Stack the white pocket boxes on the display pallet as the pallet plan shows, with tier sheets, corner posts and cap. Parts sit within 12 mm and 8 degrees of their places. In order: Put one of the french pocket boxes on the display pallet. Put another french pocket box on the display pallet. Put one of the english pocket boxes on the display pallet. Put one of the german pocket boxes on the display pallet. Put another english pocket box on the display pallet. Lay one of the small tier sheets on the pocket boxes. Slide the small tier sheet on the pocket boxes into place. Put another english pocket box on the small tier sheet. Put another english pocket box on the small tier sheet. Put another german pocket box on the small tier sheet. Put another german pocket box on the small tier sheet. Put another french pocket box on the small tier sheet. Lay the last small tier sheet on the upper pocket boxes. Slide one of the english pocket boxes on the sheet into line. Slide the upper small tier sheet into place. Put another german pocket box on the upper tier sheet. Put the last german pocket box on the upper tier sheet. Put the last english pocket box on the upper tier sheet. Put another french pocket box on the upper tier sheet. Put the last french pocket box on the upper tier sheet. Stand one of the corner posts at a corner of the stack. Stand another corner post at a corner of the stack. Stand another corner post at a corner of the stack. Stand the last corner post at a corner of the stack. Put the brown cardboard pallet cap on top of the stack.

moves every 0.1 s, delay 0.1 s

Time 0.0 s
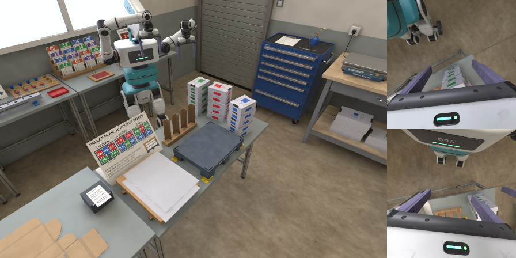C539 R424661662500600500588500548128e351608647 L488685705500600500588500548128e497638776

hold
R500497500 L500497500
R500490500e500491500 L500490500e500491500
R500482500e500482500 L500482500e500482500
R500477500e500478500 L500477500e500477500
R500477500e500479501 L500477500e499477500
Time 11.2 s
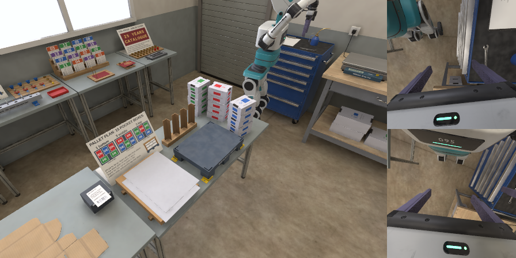C539 R744647752500600500553500585128e687595705 L779672820500600500553500585128e749624890

B536499468
B532499472
B527499476
B523500480
B518500484
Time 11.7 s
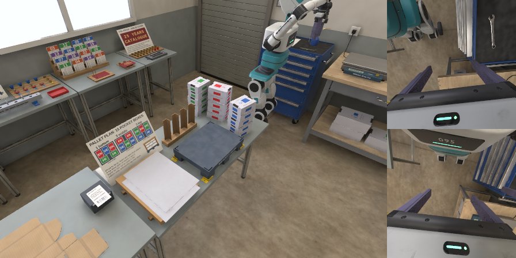C539 R755647734500600500562500578128e694595693 L797672798500600500562500578128e776624870

L499500502 B514500488
R500500501 B509500492
B504500496
L500500500 B502500498
B504500497
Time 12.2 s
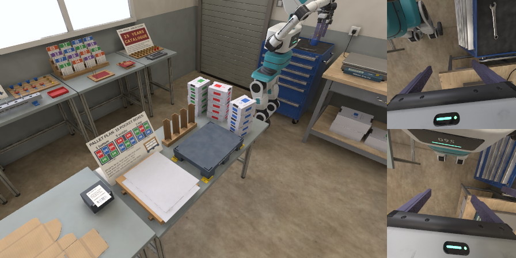C539 R758647728500600500565500576128e696595689 L802672791500600500565500576128e786625862

B508500494
B512500490
B515500487
B519500484
B522499481
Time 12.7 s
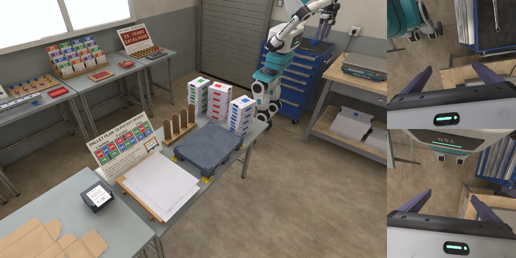C539 R761647723500600500568500574128e697595686 L807672784500600500568500574128e792625856

B526499478
R500500499 B529499476
B532500473
B535499470
B539499467
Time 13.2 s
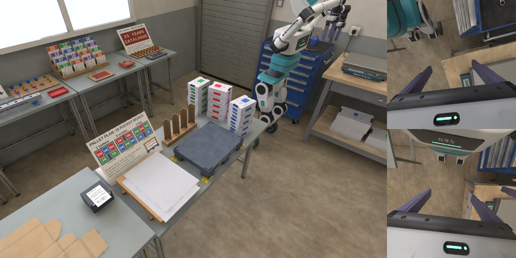C539 R767647706500600500574500567128e700595676 L820672763500600500574500567128e810625837

B542499465
B545498462
L500500499 B547498460
B550498457
B553498455
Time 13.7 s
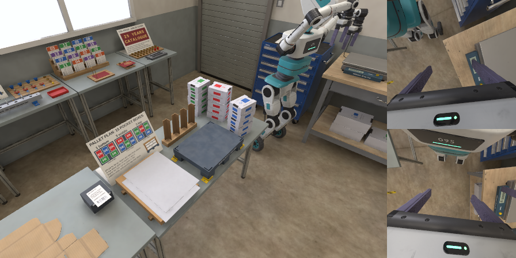C539 R775647679500600500583500556128e704595659 L834672727500600500583500556128e835624804

R500500499 B556498453
B558497451
B560497449
B562497447
B564497446
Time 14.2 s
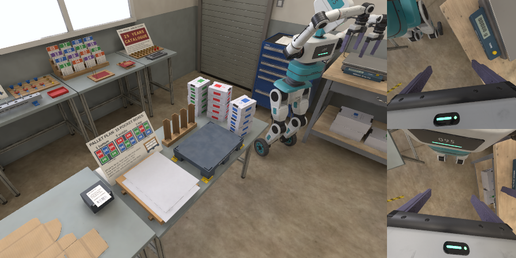C539 R778647642500600500592500539128e705595637 L846672679500600500592500539128e860624755

B566497444
B568496443
B569496441
B570496440
B571496439
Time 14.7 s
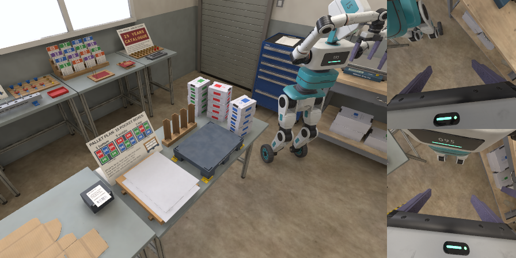C539 R775647604500600500598500520128e701595611 L848672627500600500598500520128e878624693

B573496439
B574496438
B574496437
B574496437
B575496437
